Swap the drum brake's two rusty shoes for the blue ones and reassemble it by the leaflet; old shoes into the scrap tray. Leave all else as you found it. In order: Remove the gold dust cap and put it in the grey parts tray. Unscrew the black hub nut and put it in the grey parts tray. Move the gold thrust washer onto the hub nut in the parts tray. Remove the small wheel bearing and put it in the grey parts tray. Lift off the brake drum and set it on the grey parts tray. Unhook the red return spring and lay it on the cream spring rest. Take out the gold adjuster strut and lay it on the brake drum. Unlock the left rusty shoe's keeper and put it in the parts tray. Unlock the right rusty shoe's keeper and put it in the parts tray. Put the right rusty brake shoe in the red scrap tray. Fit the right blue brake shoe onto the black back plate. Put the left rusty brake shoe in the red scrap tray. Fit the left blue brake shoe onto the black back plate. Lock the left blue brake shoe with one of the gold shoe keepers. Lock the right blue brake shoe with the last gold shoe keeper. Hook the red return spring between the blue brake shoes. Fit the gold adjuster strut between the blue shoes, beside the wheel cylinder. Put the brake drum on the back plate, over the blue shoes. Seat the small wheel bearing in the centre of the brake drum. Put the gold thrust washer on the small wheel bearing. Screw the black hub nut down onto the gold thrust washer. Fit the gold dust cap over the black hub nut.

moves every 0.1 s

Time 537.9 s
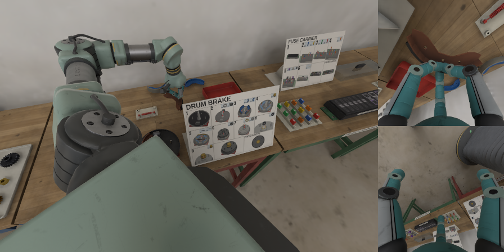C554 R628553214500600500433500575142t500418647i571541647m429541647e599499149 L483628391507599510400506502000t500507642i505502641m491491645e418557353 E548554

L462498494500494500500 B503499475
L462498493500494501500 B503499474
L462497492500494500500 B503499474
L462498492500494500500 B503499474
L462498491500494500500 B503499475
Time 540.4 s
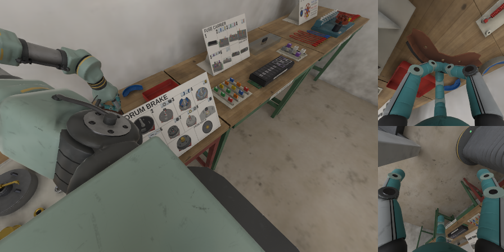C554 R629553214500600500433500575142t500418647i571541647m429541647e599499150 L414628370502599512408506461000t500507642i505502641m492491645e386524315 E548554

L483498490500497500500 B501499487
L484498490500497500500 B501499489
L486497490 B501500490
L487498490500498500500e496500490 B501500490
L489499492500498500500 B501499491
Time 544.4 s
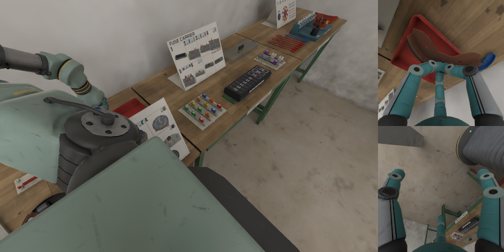C554 R629553214500600500433500575142t500418647i571541647m429541647e599498150 L403627364501599512411506456000t500507642i505502641m492491645e383522307 E548554

L505499507
L509501515499500500500
L515503526
L518504533
L522504538499500500500
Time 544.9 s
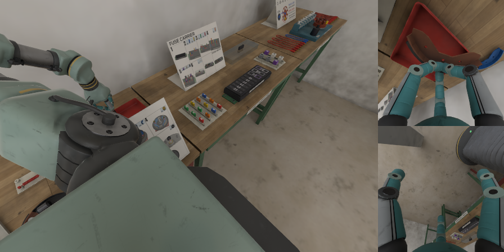C554 R629553214500600500433500575142t500418647i571541647m429541647e599498150 L407629371501599511411506456000t500507642i505502641m492491645e386525315 E548554

L523504539
L523506538
L522510536
L520517534500499501500
L517523530499499501500
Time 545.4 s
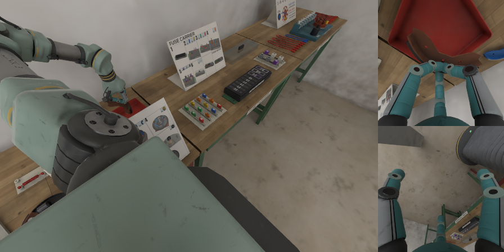C554 R629553214500600500433500575142t500418647i571541647m429541647e599498150 L417633388501599510411505455000t500507642i505502641m492491645e393534330 E548554

L512524522
L507519514499500500500
L503511506
hold
hold
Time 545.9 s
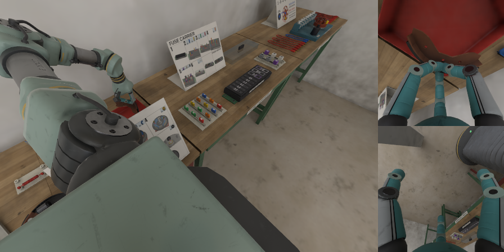C554 R628553214500600500433500575142t500418647i571541647m429541647e599498149 L421642395501600508411504455000t500507642i505502641m492491645e398541337 E548554

hold
hold
hold
hold
hold
L501497498
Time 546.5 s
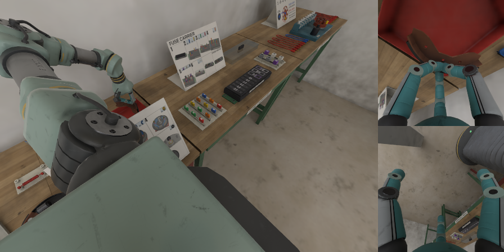C554 R629553214500600500433500575142t500418647i571541647m429541647e599498149 L420642395500600508411504455000t500507642i505502641m492491645e398541337 E548554

hold
hold
hold
L500502497
L501507496
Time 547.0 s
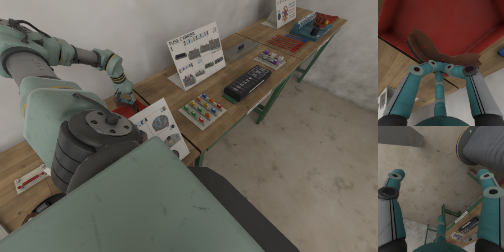C554 R629553214500600500433500575142t500418647i571541647m429541647e599498149 L421642395501600509411504455000t500507642i505502641m492491645e398541337 E548554

L502511495
L503513495
L502516496
L501519497
L500520499
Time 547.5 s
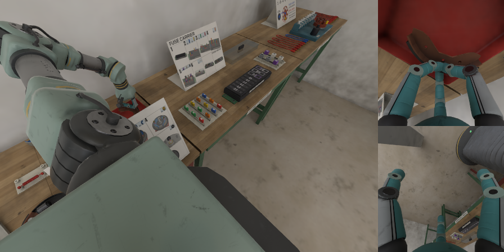C554 R629553214500600500433500575142t500418647i571541647m429541647e599498149 L421650394500600508411504455000t500507642i505502641m492491645e400544340 E548554

L501520499
L501513499
hold
hold
hold
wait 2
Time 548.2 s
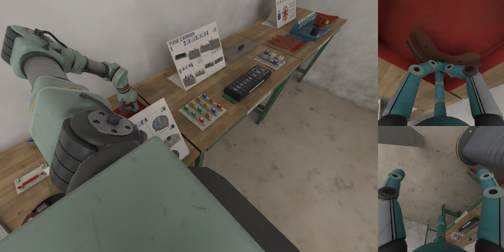C554 R628553214500600500433500575142t500418647i571541647m429541647e599498149 L422655394501600508411504455000t500507642i505502641m492491645e402547342 E548554

hold
L500499499
L500501499
L500501498
L500501498
L500500498
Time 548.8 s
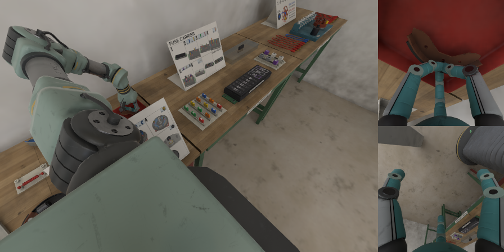C554 R628553214500600500433500575142t500418647i571541647m429541647e599498149 L422656393500600508411504455000t500507642i505502641m492491645e402547342 E548554

L500501498
hold
L500501499
hold
L500501499
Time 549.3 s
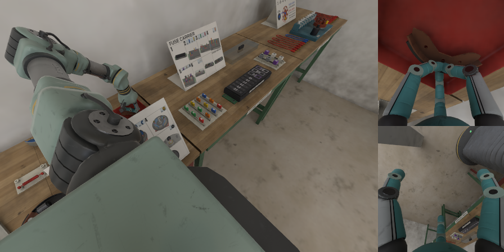C554 R628553214500600500433500575142t500418647i571541647m429541647e599498149 L422657393501600508411504455000t500507642i505502641m492491645e403548342 E548554

L500500498
L500501498
L500501498
L500501499
L500500499
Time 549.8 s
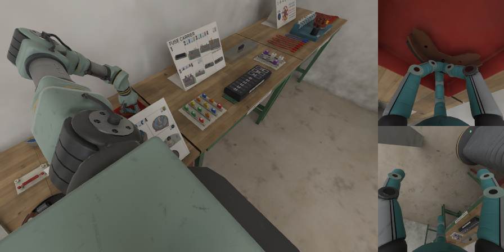C554 R628553214500600500433500575142t500418647i571541647m429541647e599498149 L422658393501600508411504455000t500507642i505502641m492491645e403549343 E548554

L499500499
L499501499
hold
hold
L500498499
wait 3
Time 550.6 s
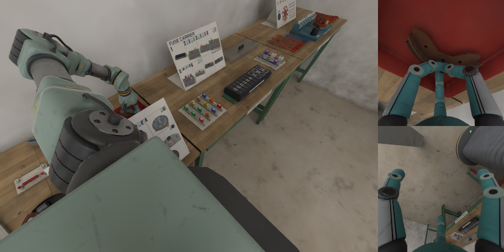C554 R628553214500600500433500575142t500418647i571541647m429541647e599498149 L422659394500600508411504455000t500507642i505502641m492491645e403549343 E548554

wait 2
L500498498t500486491i482507486m521516483
L500497498t500497498i495502497m506504497
Lt500501500i501500500m499500500
Lt500502500i502499500m498499500
Lt500503500i502498500m497499500
Lt500501500i502498500
Lm498500499
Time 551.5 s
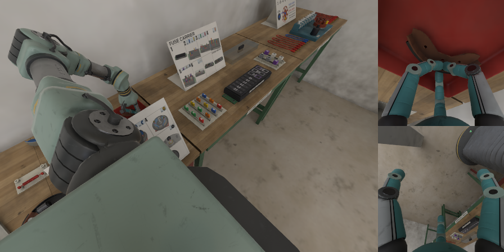C554 R628553214500600500433500575142t500418647i571541647m429541647e599498150 L422659393500600508411504455008t500511643i508501642m488489646e403549343 E548554

Li501498500
hold
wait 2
L500490499
L499480499
L494467499i500498500
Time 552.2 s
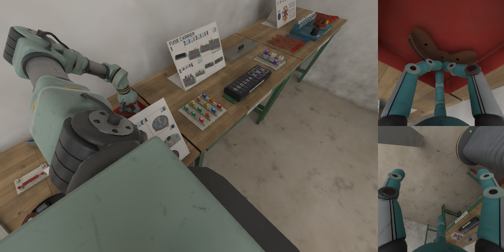C554 R628553214500600500433500575142t500418647i571541647m429541647e599498149 L422655393500600508411504455008t500510643i509500642m487489645e402548342 E548554

L487461499t500503501i504496502m499500501
L475463499t500506502i506494503m497501501
L464470500500499500500t500507503i506493504m497501502
L457478501500494500500t500506502i505495503m497501501
L454483501501489500500t500504502i503496502
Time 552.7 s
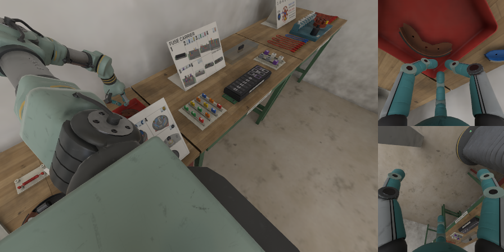C554 R628553214500600500433500575142t500418647i571541647m429541647e599498150 L408642394500600509413504451021t500518646i516492646m484490646e397539336 E548554

L453485500501485500500
L452485500501483500500
L452487499501483500500m499500500
L451489499501483500500
L452493500501483500500e496507496
